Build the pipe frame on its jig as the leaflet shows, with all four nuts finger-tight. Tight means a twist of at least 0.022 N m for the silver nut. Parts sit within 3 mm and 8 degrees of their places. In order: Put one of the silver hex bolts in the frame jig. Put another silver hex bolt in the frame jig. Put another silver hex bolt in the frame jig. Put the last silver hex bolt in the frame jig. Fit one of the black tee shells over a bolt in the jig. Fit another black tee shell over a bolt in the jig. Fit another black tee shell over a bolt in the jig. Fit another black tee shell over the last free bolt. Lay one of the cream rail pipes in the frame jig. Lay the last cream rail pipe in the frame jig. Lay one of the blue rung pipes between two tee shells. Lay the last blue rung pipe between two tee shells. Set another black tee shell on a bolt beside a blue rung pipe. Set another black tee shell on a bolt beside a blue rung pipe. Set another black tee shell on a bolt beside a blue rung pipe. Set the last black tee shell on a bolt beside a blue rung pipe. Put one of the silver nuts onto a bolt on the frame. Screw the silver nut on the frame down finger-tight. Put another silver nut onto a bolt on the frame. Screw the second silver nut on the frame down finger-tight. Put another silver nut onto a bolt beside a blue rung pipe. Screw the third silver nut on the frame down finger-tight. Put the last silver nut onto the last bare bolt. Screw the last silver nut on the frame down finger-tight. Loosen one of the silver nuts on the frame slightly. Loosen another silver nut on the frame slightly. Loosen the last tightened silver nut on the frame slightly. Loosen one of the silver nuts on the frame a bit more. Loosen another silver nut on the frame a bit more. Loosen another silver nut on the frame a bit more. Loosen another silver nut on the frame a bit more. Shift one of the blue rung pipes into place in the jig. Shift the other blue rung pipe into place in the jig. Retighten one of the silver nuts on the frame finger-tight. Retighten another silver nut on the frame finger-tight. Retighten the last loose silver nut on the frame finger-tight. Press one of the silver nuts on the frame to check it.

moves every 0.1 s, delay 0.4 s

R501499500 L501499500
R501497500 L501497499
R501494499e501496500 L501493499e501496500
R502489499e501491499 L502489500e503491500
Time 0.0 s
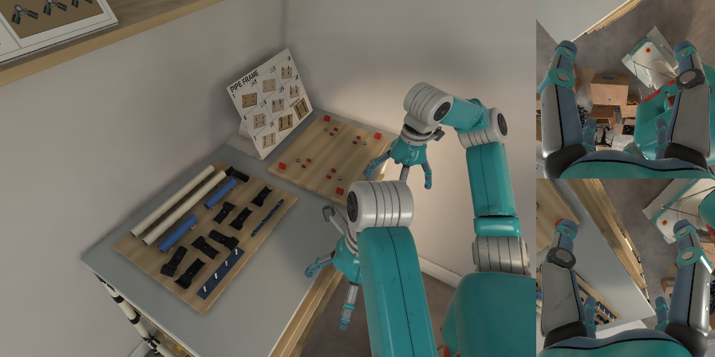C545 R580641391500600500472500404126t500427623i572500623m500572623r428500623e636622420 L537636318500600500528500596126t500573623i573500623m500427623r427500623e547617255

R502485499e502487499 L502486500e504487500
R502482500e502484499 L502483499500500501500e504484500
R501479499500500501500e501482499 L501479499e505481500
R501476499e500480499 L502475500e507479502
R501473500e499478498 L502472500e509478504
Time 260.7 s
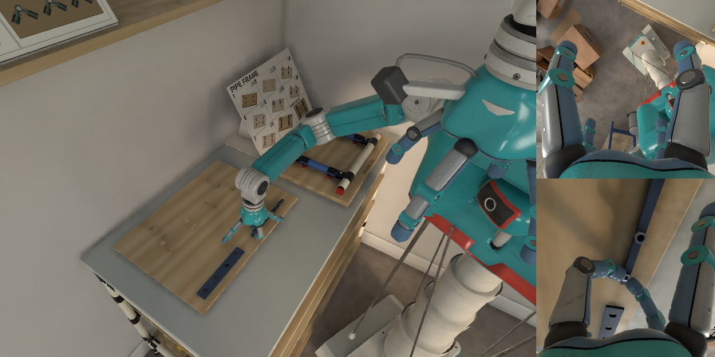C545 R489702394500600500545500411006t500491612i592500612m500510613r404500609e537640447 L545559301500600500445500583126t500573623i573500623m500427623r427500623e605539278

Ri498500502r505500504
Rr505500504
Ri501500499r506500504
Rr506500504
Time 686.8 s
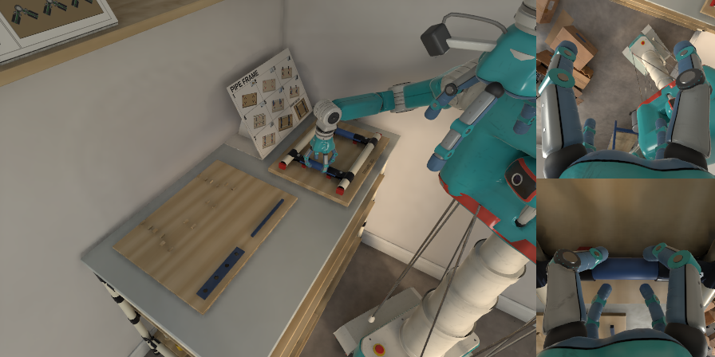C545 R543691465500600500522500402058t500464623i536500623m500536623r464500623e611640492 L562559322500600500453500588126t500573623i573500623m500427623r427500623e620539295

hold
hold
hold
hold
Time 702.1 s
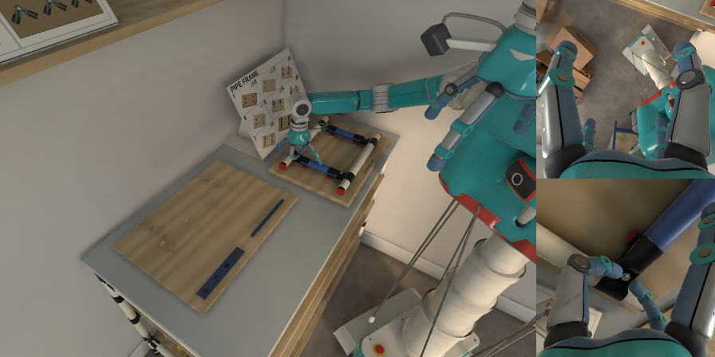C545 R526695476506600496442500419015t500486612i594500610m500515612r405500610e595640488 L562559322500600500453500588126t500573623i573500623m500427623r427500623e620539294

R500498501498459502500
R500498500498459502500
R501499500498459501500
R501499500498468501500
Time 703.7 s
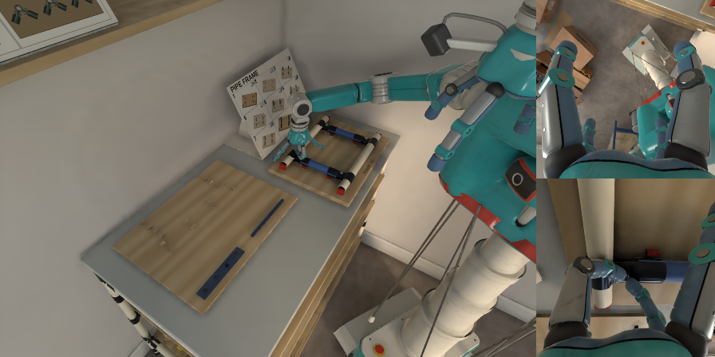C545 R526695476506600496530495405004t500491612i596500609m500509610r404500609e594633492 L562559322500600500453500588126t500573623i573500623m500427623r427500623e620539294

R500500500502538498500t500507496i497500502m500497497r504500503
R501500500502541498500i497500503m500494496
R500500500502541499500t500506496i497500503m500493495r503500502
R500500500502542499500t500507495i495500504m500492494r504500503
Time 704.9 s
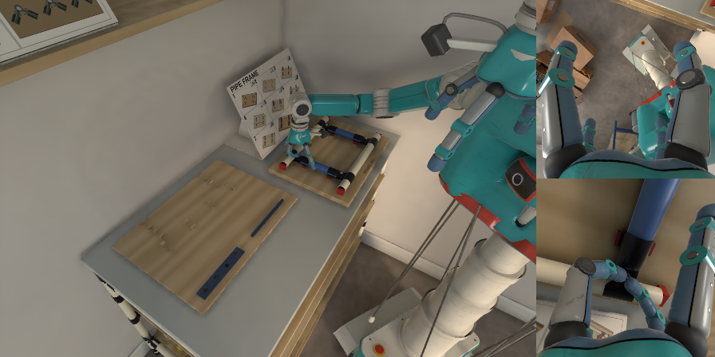C545 R526695476506600496408504461003t500492611i589500615m500508610r413500615e595645484 L562559322500600500453500588126t500573623i573500623m500427623r427500623e620539294

Rt500511491m500485488r503500502
R500499499t500506496i502500499m500492495r501500500
R500498499t500499500i501500499m500499500r499500499
R500497499499488501500t500498500m500501500
R500495499498466502500t500497500m500503500
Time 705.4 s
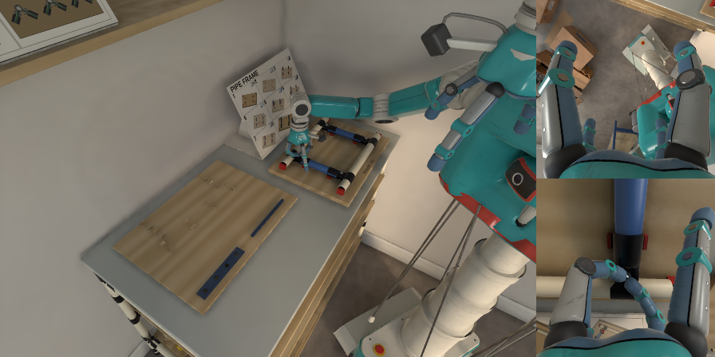C545 R526695476506600496404505474003t500492611i586500617m500508610r416500618e595647483 L562559322500600500453500588126t500573623i573500623m500427623r427500623e620539294

R500495500497452502500t500496500i499500501m500505500
R500497500497448502500t500495500i501500499r496500498
R500498501497447502500i506500495m500503501r494500496
R501498501497447502500i505500496m500502501r493500495
R501499500497446502500m500502501r493500495e499488508
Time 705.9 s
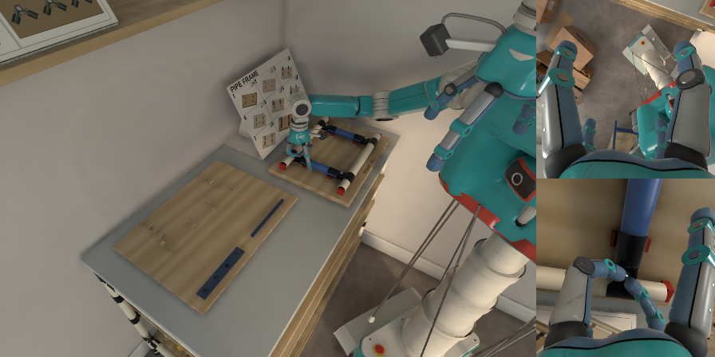C545 R526694475506600496418503443006t500490612i586500616m500509610r415500617e595642486 L562559322500600500453500588126t500573623i573500623m500427623r427500623e620539294

R500500500497446502500r494500495
R500500500497459502500i508500493
R500499500498481501500i507500494
R501499500r498500498
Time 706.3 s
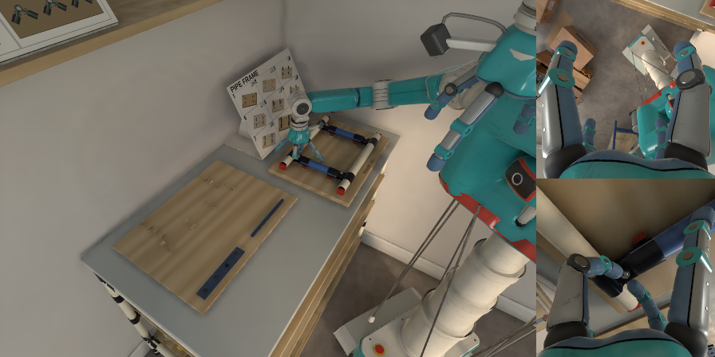C545 R526694476506600496484497401014t500485612i588500615m500513610r409500613e594636491 L562559322500600500453500588126t500573623i573500623m500427623r427500623e620539294

Ri503500497r498500498
Ri503500497r498500498
Rt500505500m500496501r496500497
R501501500i503500497
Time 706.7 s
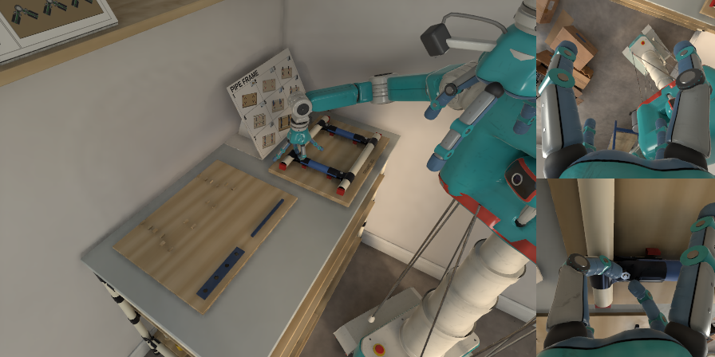C545 R526694475506600496532494405015t500485611i593500611m500514611r407500612e594633492 L562559322500600500453500588126t500573623i573500623m500427623r427500623e620539295

Rt500505499m500495500
R501501501501502500500t500505500m500496501
R501501501501504500500t500500499m500496501
R501500500500505499500t500499500m500496501
R501500500500514499500t500504497m500497498r499500499
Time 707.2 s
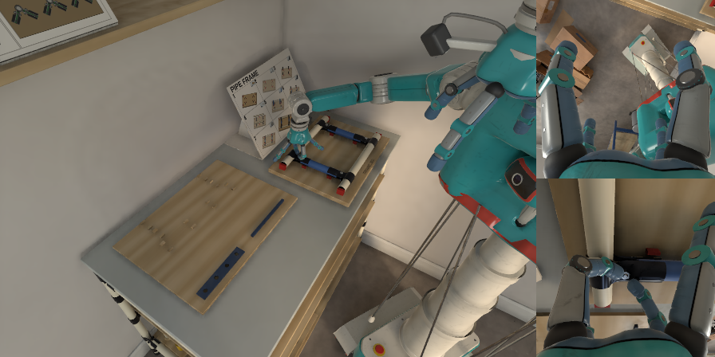C545 R526695475506600496531494405008t500489612i593500611m500510610r406500611e594633492 L562559322500600500453500588126t500573623i573500623m500427623r427500623e620539295

R501500501502530499500t500512492i501500499m500489491r501500501
R501500501503541498500t500517486i499500501m500482482r504500503
R501500500503545498500t500518485i496500503m500479479r506500505
R501500500502546498500t500518484i496500503m500478478r506500505e503516490
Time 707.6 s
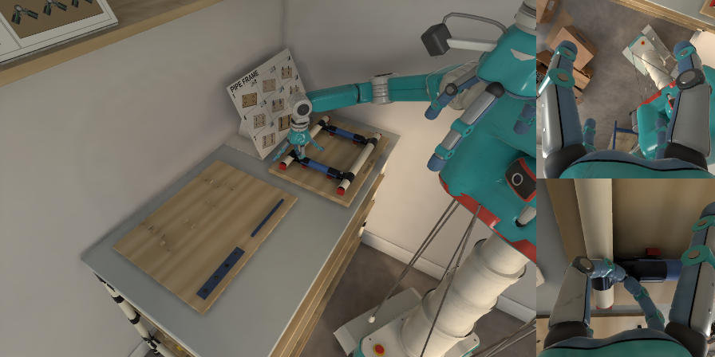C545 R526695475506600496524495403004t500489612i593500612m500506611r405500610e594634491 L562559322500600500453500588126t500573623i573500623m500427623r427500623e620539295

R500500500502546498500i495500503r505500504
R500500500503545498500i495500503r504500503
R499500500503545499500i495500503r503500502
R499500501503546499500i494500503
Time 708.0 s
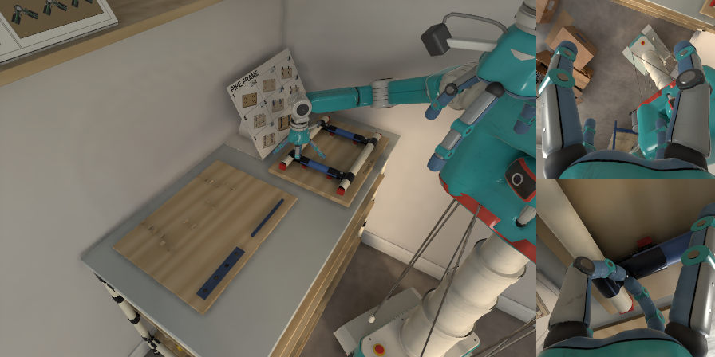C545 R526695476506600497464499407003t500491612i590500614m500507610r409500613e595639488 L562559322500600500453500588126t500573623i573500623m500427623r427500623e620539295

R499500501503546498500i494500503
R500500500502536498500i494500503r502500501
Ri495500503
R500500498500505500500i496500502r503500502
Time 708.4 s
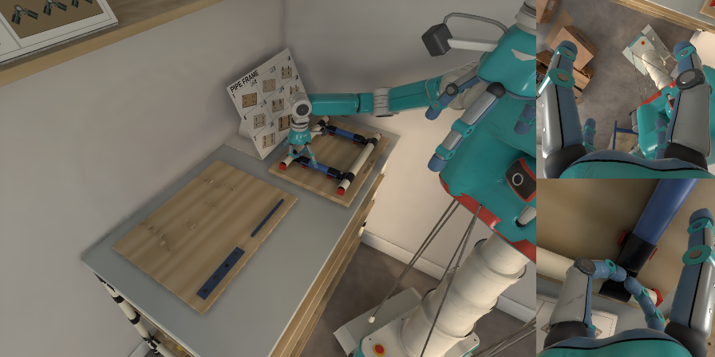C545 R526695475506600496414503450003t500491612i584500618m500507610r414500617e595645484 L562559322500600500453500588126t500573623i573500623m500427623r427500623e620539294

hold
hold
Rt500510492m500487490r501500500
R500498498499496501500t500500501i501500500m500499500r499500499
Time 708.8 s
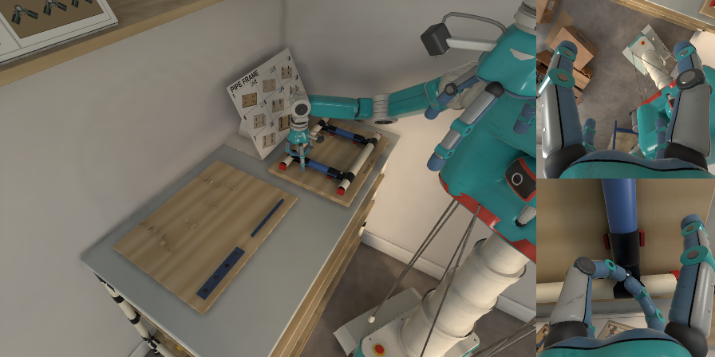C545 R526694476506600497401506487003t500491612i577500621m500507611r417500618e595647482 L562559322500600500453500588126t500573623i573500623m500427623r427500623e620539294

R500497498498475501500t500498500m500501500
R501496498497453502500t500497500m500503500
R501496499497444502500t500496499m500505500e500485512
R501497500497442502500t500495499i507500496m500506500r495500497
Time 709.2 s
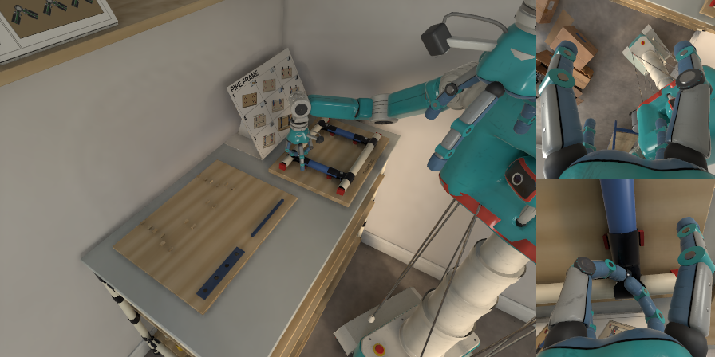C545 R526694476506600496401505486003t500491612i576500622m500507611r419500619e595647482 L562559322500600500453500588126t500573623i573500623m500427623r427500623e620539294

R500498501496442502500t500497499i513500492r491500494
R500499501496443502500i514500491r491500493
R500500500496443503500i512500492r493500495
R501501500497446503500i509500493
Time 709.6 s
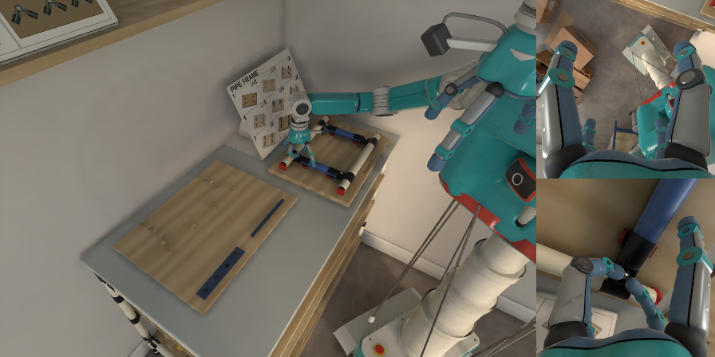C545 R526694475506600497440501420011t500487612i578500621m500511611r416500618e595641487 L562559322500600500453500588126t500573623i573500623m500427623r427500623e620539294

R501500500498466501500r494500495
R500499500499488500500
Ri503500497m500501501r497500497
Rr498500498
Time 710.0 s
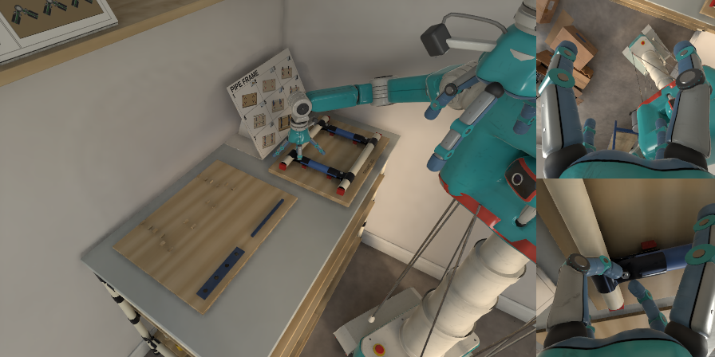C545 R526694476506600497521495402015t500485611i594500611m500514611r409500613e594633492 L562559322500600500453500588126t500573623i573500623m500427623r427500623e620539294

Rt500504500i503500498m500497501r499500499
R501500501t500505500m500496501
Rt500505500m500496501
R501501501500501500500t500505500m500496501
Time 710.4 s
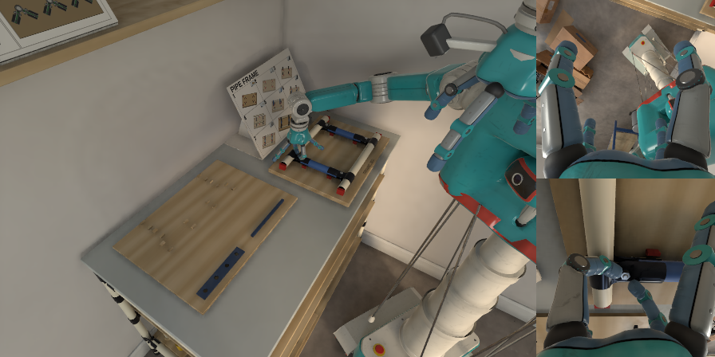C545 R526694475506600496532494405015t500485611i594500611m500514610r405500609e593633492 L562559322500600500453500588126t500573623i573500623m500427623r427500623e620539294

R501501501500503500500t500505500m500496501
R501500501500505500500t500500499m500496501
R501500500501508500500t500501499m500499500
R501501500502520499500t500508494i498500502m500491493r503500502e502509495
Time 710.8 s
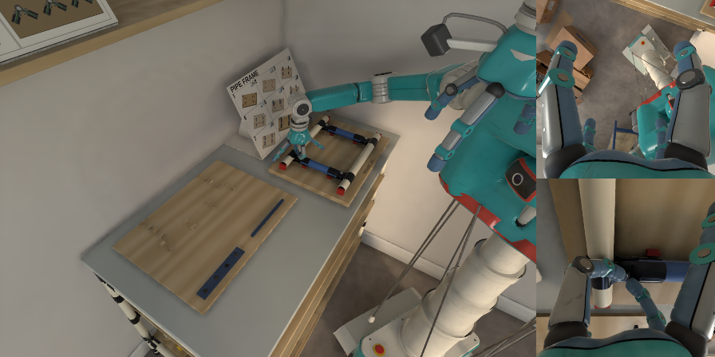C545 R526695476506600496531494405005t500491612i596500609m500509610r403500608e594633492 L562559322500600500453500588126t500573623i573500623m500427623r427500623e620539294

R501500500502534498500t500514489i495500504m500484485r505500504
R501500500502540498500t500518484m500478478r505500504
R501500500502542499500i495500504r505500504
R501500500502542499500i495500504r505500504
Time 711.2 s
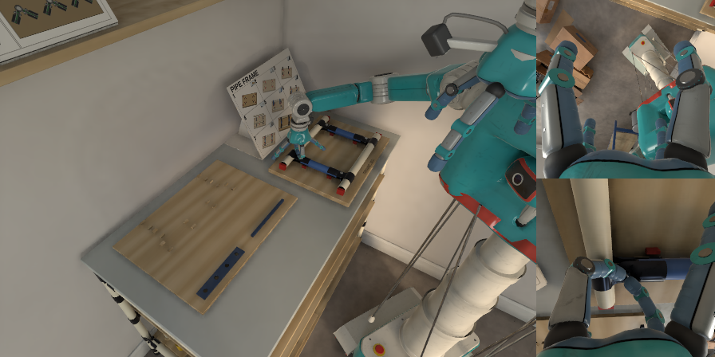C545 R526695476506600497515496401003t500491612i596500609m500507611r404500609e594635491 L562559322500600500453500588126t500573623i573500623m500427623r427500623e620539294

R500501500502542498500i495500504r505500504
R500501500502542498500i494500504r506500504
R501500499502542498500i494500504r506500504
R501500500502542498500i494500504r506500504
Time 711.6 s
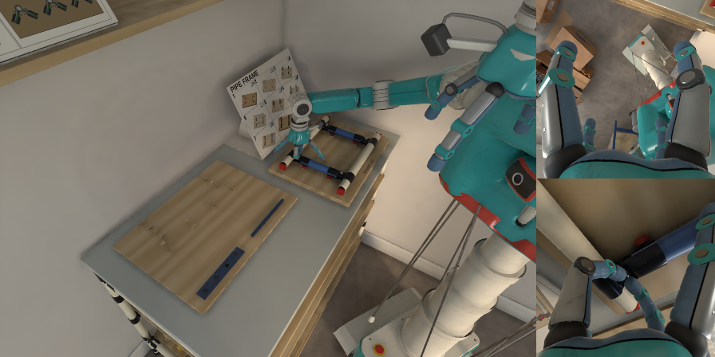C545 R526695476505600496455499411003t500491612i590500613m500508611r410500613e595639488 L562559322500600500453500588126t500573623i573500623m500427623r427500623e620539294

R500501500502539498500i494500503r506500503e500514488
R500501500502524499500
R500501499501509500500
Ri497500501r504500502
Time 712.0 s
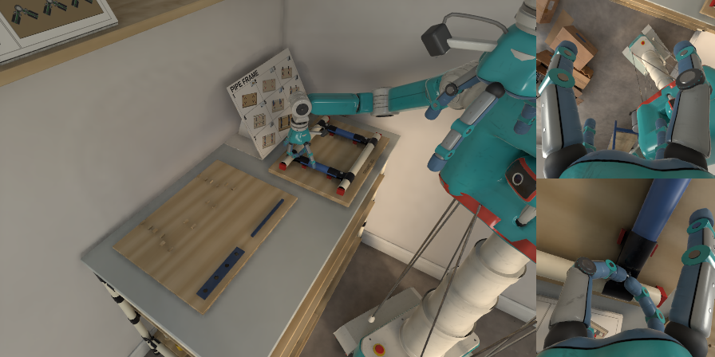C545 R526694476506600496411503454003t500492612i584500618m500508611r416500618e595644485 L562559322500600500453500588126t500573623i573500623m500427623r427500623e620539294

Ri496500502
Rt500514488i498500501m500482484
R500500499t500505496i501500500m500493495r499500499
R500499499499496500500t500499500i503500499m500501500r497500499
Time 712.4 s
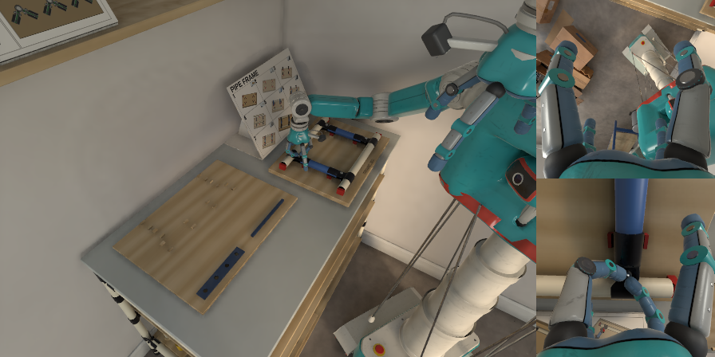C545 R526694476506600497403505475003t500492612i578500621m500508611r422500621e595646483 L562559322500600500453500588126t500573623i573500623m500427623r427500623e620539294

R500497499498478501500t500498500i502500499m500502500
R500496499497458502500t500496500m500504500
R500496500497448502500t500495500m500505501
R501497501497447502500t500496499i509500495m500505500r492500495
R501498501497447502500i511500493r491500494
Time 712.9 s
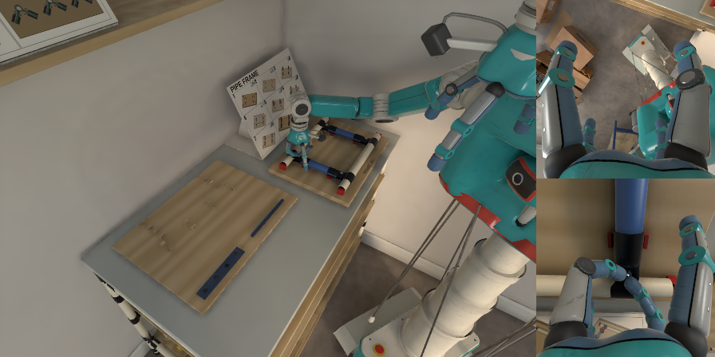C545 R526694476506600496405504468004t500491612i579500621m500508611r422500621e595645484 L562559322500600500453500588126t500573623i573500623m500427623r427500623e620539294

R500499500497446502500i511500493m500502500r490500493
R500500500497446502500i510500493r490500493e498489507
R501500500497451502500i508500494r492500494
R501500500498470501500r494500495
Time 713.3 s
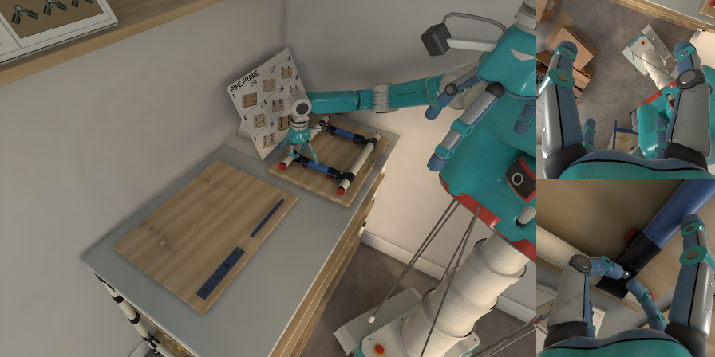C545 R526694476506600496455499411013t500486612i583500618m500513611r417500619e595638489 L562559322500600500453500588126t500573623i573500623m500427623r427500623e620539294

R500499500499489501500
Ri501500499r497500497
hold
R501499501500502500500t500504500m500497501r497500497
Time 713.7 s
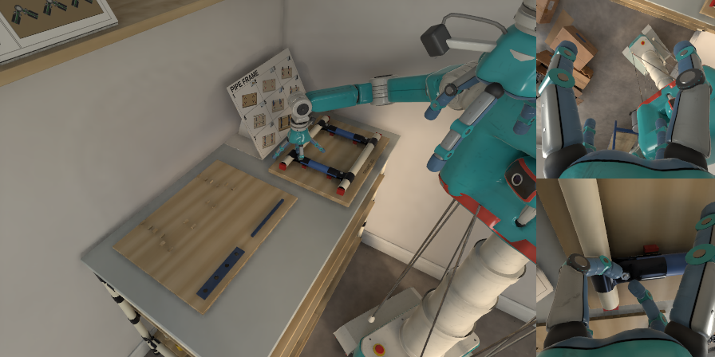C545 R526694476506600497528495404015t500486611i594500610m500514611r406500610e594633492 L562559322500600500453500588126t500573623i573500623m500427623r427500623e620539295

R501500500500507500500t500505500i501500499m500496501
R500501500501512499500t500505500m500496501
R500501500501510499500t500505500m500496501
R501501500500505500500t500505500m500496501
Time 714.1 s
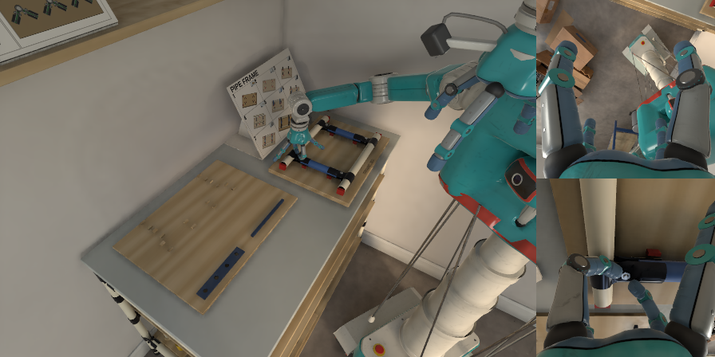C545 R526694476506600496532495405015t500486611i595500610m500514611r406500611e594633492 L562559322500600500453500588126t500573623i573500623m500427623r427500623e620539295

R501500500500503500500t500500499m500499499
R501501499500505500500t500503497i500500499m500494495r498500498
R501501499501517499500i499500500r499500499
R501500500502529499500t500505497i499500501m500492495r500500499
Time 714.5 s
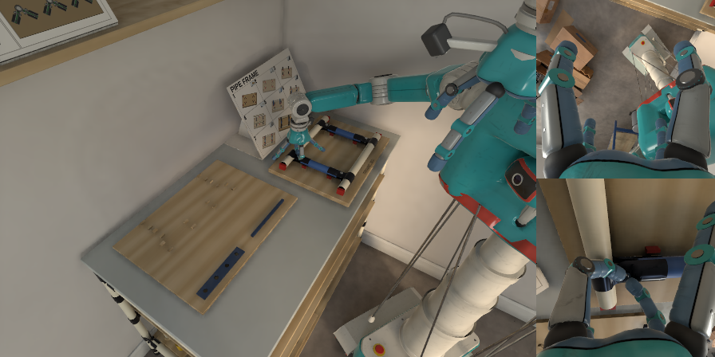C545 R526695476506600496519495402005t500491611i595500610m500510612r407500611e594634491 L562559322500600500453500588126t500573623i573500623m500427623r427500623e620539295

R501500500502534499500t500506497i499500500m500491495r501500500
R501500500502533498500
R501500499501521499500t500508496i499500500m500489493r499500499
Rt500508495i495500503m500488492r499500499
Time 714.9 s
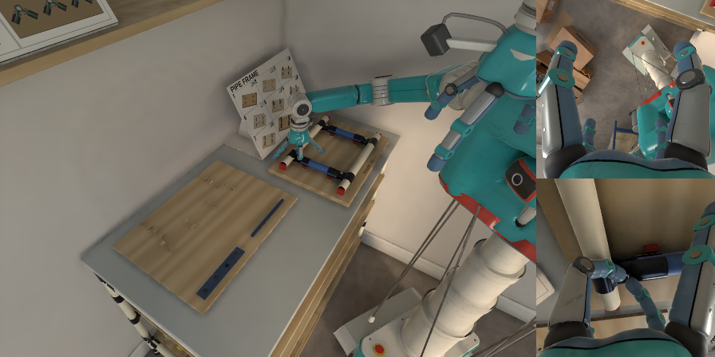C545 R526695476506600496500496400006t500490611i592500612m500510611r408500612e594636490 L562559322500600500453500588126t500573623i573500623m500427623r427500623e620539295

Rt500509494i497500503m500487490
hold
Rt500507495i498500501m500489492r498500499
R501500499t500502499i500500499m500496498r499500499
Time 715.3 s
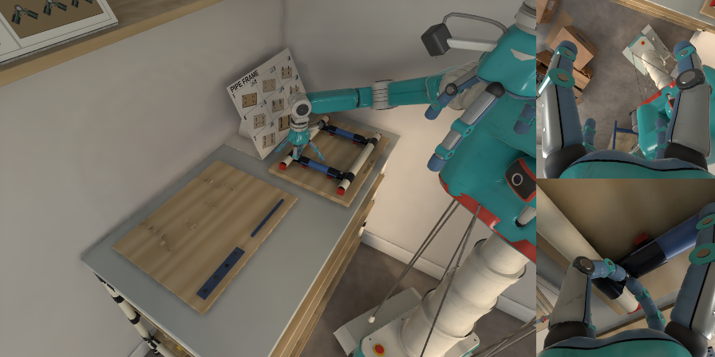C545 R526695476506600497464499407006t500490612i591500613m500510612r412500615e595638489 L562559322500600500453500588126t500573623i573500623m500427623r427500623e620539295

R501499499t500499500m500501500
R501498499t500498500m500502500
Rt500496500m500504500
Rt500495500m500505500
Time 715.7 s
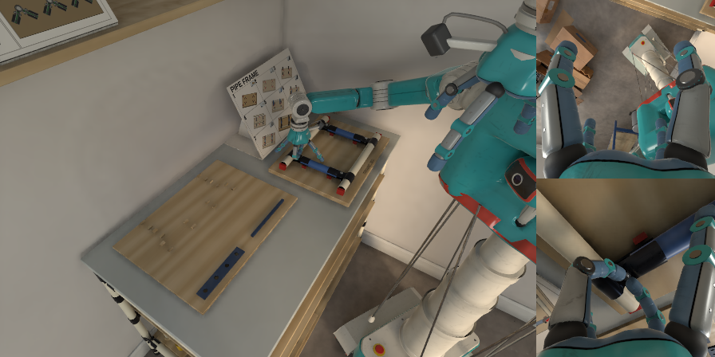C545 R526695476505600497464499407006t500490612i587500616m500510612r413500616e595638489 L562559322500600500453500588126t500573623i573500623m500427623r427500623e620539295

Ri503500498r497500498
R500498501t500499500i504500498r495500496
Rt500500499i504500497m500500499r494500495
Ri504500497r495500495
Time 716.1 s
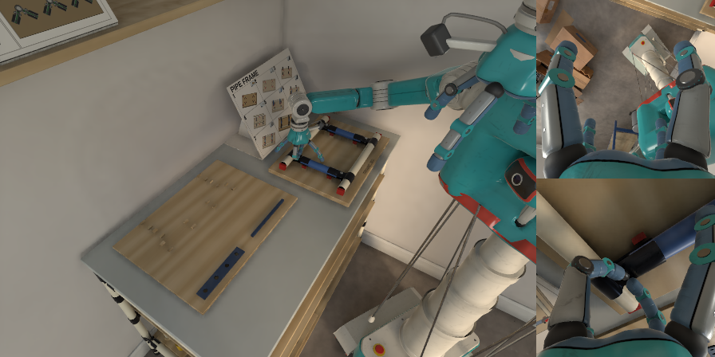C545 R526695475506600496464499407011t500488612i589500614m500512612r412500615e595638489 L562559322500600500453500588126t500573623i573500623m500427623r427500623e620539295

Ri503500497r496500496
hold
R500498500r499500499
Ri501500499
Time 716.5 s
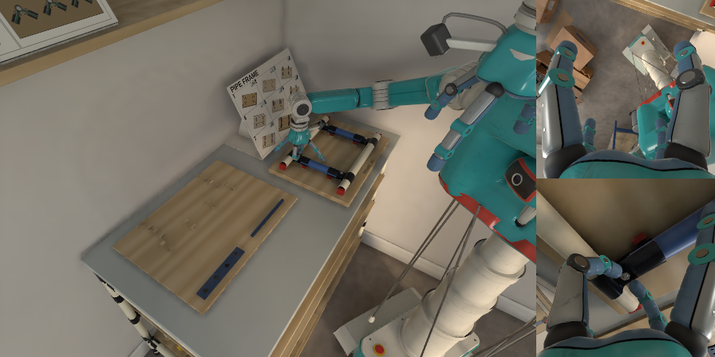C545 R526695476506600496464499407016t500485612i593500611m500515611r408500612e595638489 L562559322500600500453500588126t500573623i573500623m500427623r427500623e620539295

Rr500500501
hold
Rr499500500
R501498500499492500500
R501498500498477501500
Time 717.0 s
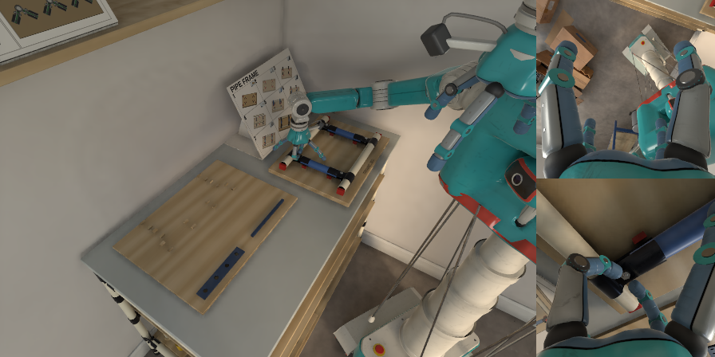C545 R526694475506600496464499407015t500485611i596500609m500514611r405500609e594638489 L562559322500600500453500588126t500573623i573500623m500427623r427500623e620539295

R501498501498467501500
R500498501498464501500e498493503
R500499500499472501500
R500499500499487501500
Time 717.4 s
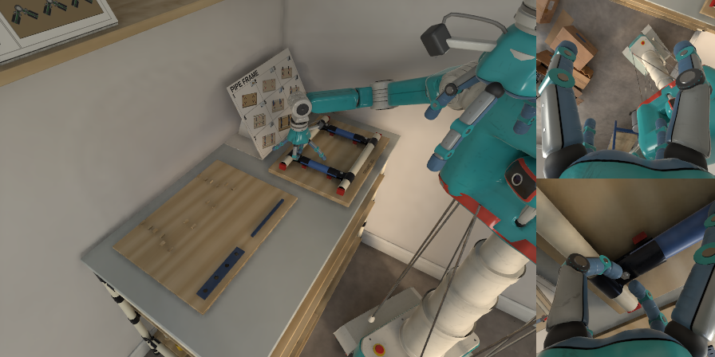C545 R526694475506600496473498404015t500485611i596500608m500514611r404500609e594637490 L562559322500600500453500588126t500573623i573500623m500427623r427500623e620539295

R501498500
R501498500500500500500
hold
Rt500505500m500495500
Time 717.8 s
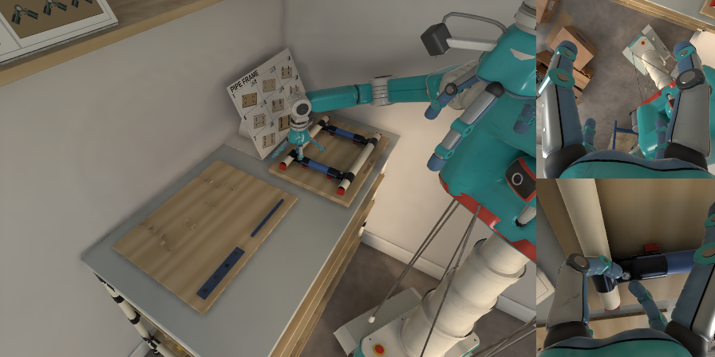C545 R526694476506600496517495402015t500485611i596500608m500514611r405500609e594634491 L562559322500600500453500588126t500573623i573500623m500427623r427500623e620539294

R501500501
Rt500505500m500495500
R501500501500501500500t500505500m500495500
R501500500500502500500t500505500m500496500
R501499500500503500500t500501500m500496501
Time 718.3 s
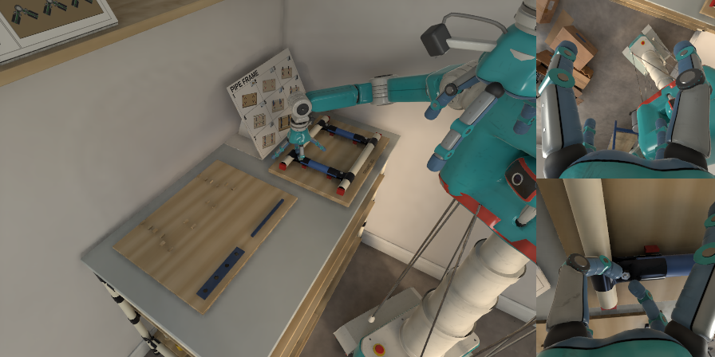C545 R526694475506600496518495402011t500488611i596500608m500512611r405500609e594634491 L562559322500600500453500588126t500573623i573500623m500427623r427500623e620539294

R501500500501510500500t500503498m500497498
R501500500501524499500t500507493i498500502m500490491r502500501
R501500500501533498500t500512489i496500503m500485486r504500504
R500500500502535498500t500513489i495500504m500483485r506500505
